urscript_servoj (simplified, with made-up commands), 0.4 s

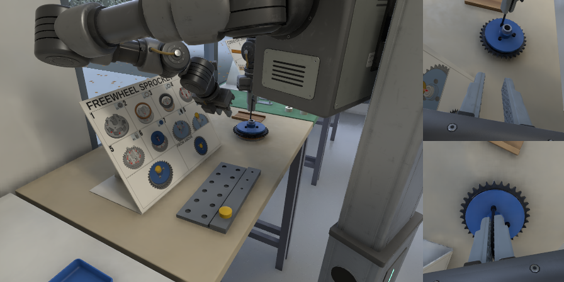R joints 99 18 -125 116 -57 -5 -144, 435 -153 983, 0 0 -100, -53 -85 0, 5. L joints 79 35 -112 136 -24 -39 -91, 374 38 1030, 24 -66 -71, -94 -34 0, 24. Torso joints 871. Base. Camera -264 600 1358, 70 -56 -45, -63 -78 0
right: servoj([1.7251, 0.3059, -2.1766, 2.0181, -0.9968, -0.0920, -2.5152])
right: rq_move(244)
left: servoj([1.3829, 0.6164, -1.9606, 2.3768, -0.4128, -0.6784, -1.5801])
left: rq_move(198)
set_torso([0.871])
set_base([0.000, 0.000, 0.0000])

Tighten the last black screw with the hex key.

right: servoj([1.7024, 0.3092, -2.1783, 1.9999, -0.9902, -0.1002, -2.4883])
right: rq_move(254)
left: servoj([1.3832, 0.6157, -1.9604, 2.3748, -0.4130, -0.6765, -1.5797])
set_base([0.000, 0.000, -0.0001])
